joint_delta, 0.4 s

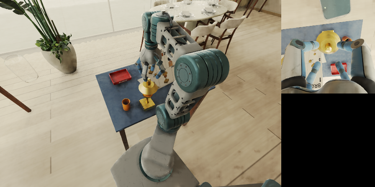R joints 57 -45 -14 107 2 87 -46, 403 -196 310, 0 0 -100, 85 52 0, 75, tips 0 -47 157, 47 0 157, 0 47 157, -47 0 157. Torso joints 556. Base. Camera 4 121 744, 54 -35 -77, -55 -84 0

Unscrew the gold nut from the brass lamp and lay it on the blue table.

R492516495536489469583487t500508501i491500501m500491501r509500501 B500500500
